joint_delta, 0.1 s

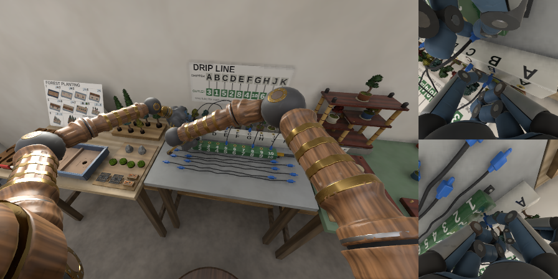R joints -11 98 -124 82 53 -68 108, 784 225 63, 73 -3 -69, 68 8 72, 0, tips 0 32 124, 7 1 172, 0 -28 67, -20 1 179. L joints 55 80 -95 86 95 -39 -21, 885 247 96, 51 -52 -68, -49 48 -73, 0, tips 0 -33 124, 13 -1 176, 0 27 67, -15 -2 176. Torso joints 232. Base. Camera 119 16 701, 72 12 -68, 16 -99 0

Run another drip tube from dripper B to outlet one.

R499496500496498502500500t500501497i495499497m501536459r507499496 L499493503492508496490501t500499496i492500496m501464459r508502495 B500500500
